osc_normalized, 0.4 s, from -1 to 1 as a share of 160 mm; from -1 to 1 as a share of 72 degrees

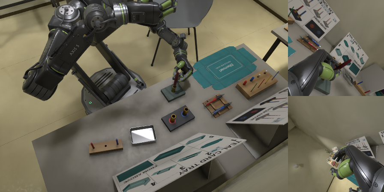R 411 -102 1263, 0 100 1, 100 0 0, 29, tips 15 25 124, 24 68 125, 6 69 125, -10 40 66, -21 39 60. L 490 -42 848, 1 -100 -7, -100 -1 2, 2, tips 17 -34 124, 16 -58 126, 6 -45 64, -10 -42 57, -21 -41 52. Base. Camera 714 -633 1640, -31 45 -84, 80 60 3

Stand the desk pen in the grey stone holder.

[0.008, -0.016, -0.227, 0.002, 0.001, -0.026, 0.48, 0.002, -0.004, 0.003, -0.004, -0.004, 0.006, 0.000, -0.010, 0.005, -0.001, -0.002, 0.004, -0.002, 0.001, 0.002, 0.000, 0.000, 0.000, 0.000, 0.000, 0.000, 0.71, 0.000, 0.088, 0.009, -0.012, -0.101, 0.003, 0.000, 0.000, 0.013, 0.000, 0.000, 0.000, -0.002, 0.000, 0.006, 0.000, 0.000, 0.000]
